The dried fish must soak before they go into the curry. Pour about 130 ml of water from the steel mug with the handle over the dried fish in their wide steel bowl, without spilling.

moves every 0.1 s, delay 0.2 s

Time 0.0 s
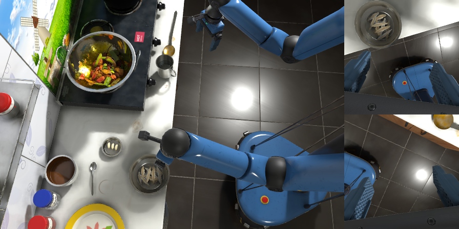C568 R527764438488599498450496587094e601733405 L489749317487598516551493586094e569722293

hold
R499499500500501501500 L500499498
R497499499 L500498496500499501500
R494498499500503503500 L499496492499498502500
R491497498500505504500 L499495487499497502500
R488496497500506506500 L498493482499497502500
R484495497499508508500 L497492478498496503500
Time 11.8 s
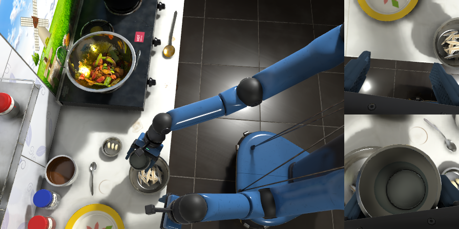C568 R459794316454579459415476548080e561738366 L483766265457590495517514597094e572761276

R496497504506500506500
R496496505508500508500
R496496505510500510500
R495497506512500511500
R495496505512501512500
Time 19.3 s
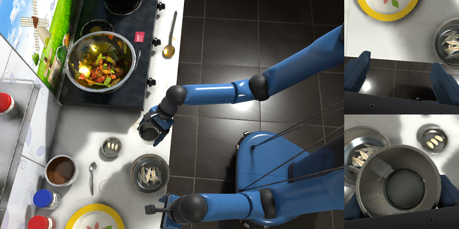C568 R469790345450577460431493572079e575756379 L483766265457590495518514597094e572761276

R511497550497515498500
R508498551498515499500
R507499552499515499500
R506500552500515499500
R506500552500515500500
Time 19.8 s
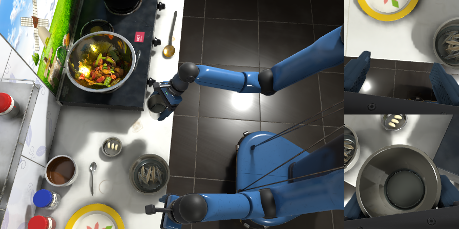C568 R475788372443576470453500588079e585764389 L483766265457590495518514597094e572761276

R506500553500515500500
R506501552501515500500
R506504552501515500500
R506506551500514500500
R506508550500514500500
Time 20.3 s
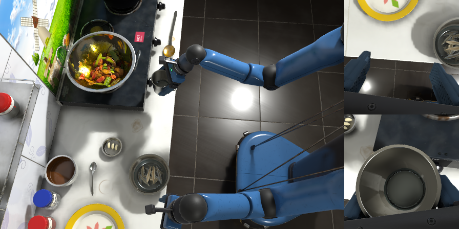C568 R479789401437577487480500598079e591767396 L483766265457590495518514597094e572761276

R506511547500514500500
R505515541501512500500
R503519534501509500500
R501522525500507500500
R500523518500506500500
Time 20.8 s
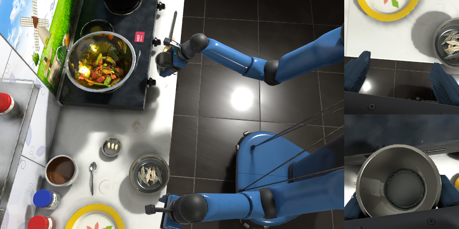C568 R481795426436577503504500600079e593767401 L483766265457590495518514597094e572761276

R500523511
R499522505
R499518501
R499514500500501501500
R499510500
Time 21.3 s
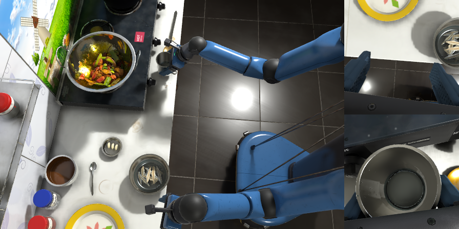C568 R481809434436577507511501599079e594767403 L483766265457590495517514597094e572761276

R500506500500500500500
R500503500
hold
hold
R501501499500500500515
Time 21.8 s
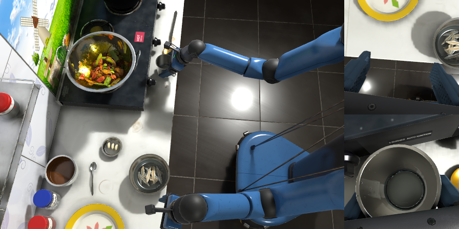C568 R480813434436576507512501599079e593767403 L483766265457590495517514597094e572761276

hold
hold
R501501500
hold
R501496500
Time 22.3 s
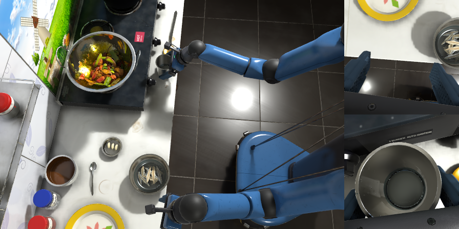C568 R480813434436576507512500599094e594767403 L483766265457590495518514597094e572761276

R502493500
R504488500
R506483499
R508478499
R509474499500500499500
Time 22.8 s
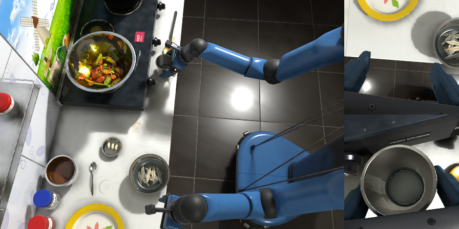C568 R482809434436576507512501599094e594768403 L483766265457590495517514597094e572761276

R512470499500500498500
R514468498500500497500
R518467498499500496500
R521466498499500494500
R524465497499500492500
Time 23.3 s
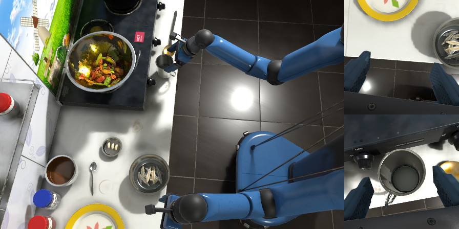C568 R488794433438578507512500599094e597769402 L483766265457590495517514597094e572761276

R525465497499500491500
R522469498499500492500
R518475498499500493500
R513482499499500495500
R509488499499500496500
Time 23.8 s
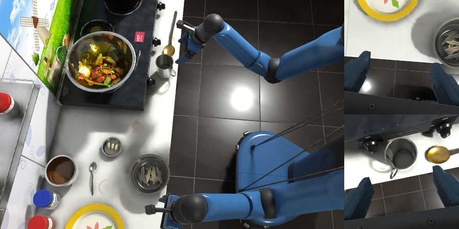C568 R501776431449586506512500599094e595768404 L483766265457590495517514597094e572761276

hold
hold
R500499500
R500499500
hold
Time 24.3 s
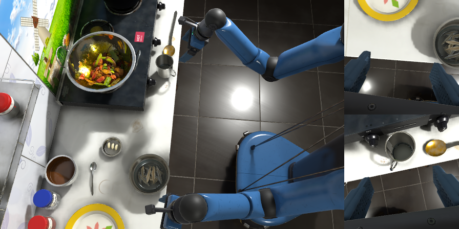C568 R504772431454588505512501599094e592766405 L483766265457590495517514597094e572761276

hold
hold
hold
hold
hold
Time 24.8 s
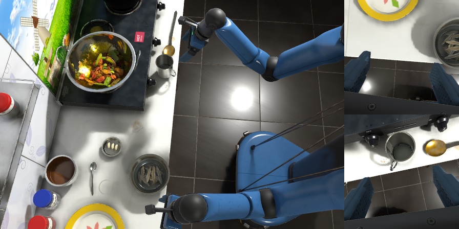C568 R504772431454588505512501599094e592766405 L483766265457590495517514597094e572761276

hold
hold
hold
hold
hold
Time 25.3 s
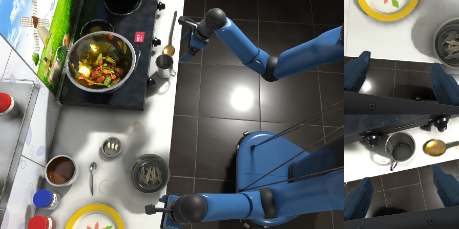C568 R504772431454588505512501599094e592766405 L483766265457590495517514597094e572761276

hold
hold
hold
hold
hold
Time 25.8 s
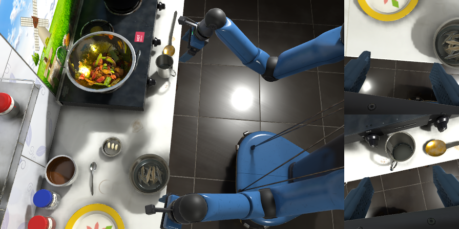C568 R504772431454588505512501599094e592766405 L483766265457590495517514597094e572761276

done
